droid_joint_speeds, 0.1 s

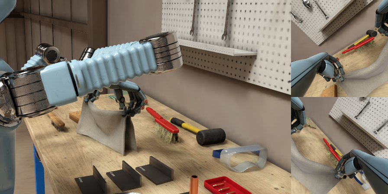R joints 96 71 -86 125 52 -89 105, 542 -200 146, -1 0 -100, 89 -45 -1, 1, tips 16 78 127, 24 95 127, 6 96 127, -11 90 122, -28 93 106. L joints 58 14 -9 91 27 -88 7, 651 8 146, 0 -1 -100, -89 45 0, 0, tips 15 -79 126, 26 -95 127, 6 -96 127, -11 -90 122, -27 -92 106. Torso joints 395. Camera -568 -682 498, 91 34 -24, 36 -93 2

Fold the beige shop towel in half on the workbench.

[-0.03, 0.05, 0.09, -0.59, 0.06, 0.74, -0.95, 1.00, 0.000, 0.000, 0.000, 0.000, 0.000, 0.000, 0.000, 0.000, 0.000, 0.000, 0.000, 0.000, 0.000, 0.000, 0.000, 0.13, -0.04, -0.03, -0.03, -0.43, -0.16, 0.48, 1.00, 0.000, 0.000, 0.000, 0.000, 0.000, 0.000, 0.000, 0.000, 0.000, 0.000, 0.000, 0.000, 0.000, 0.000, 0.000, 0.000]
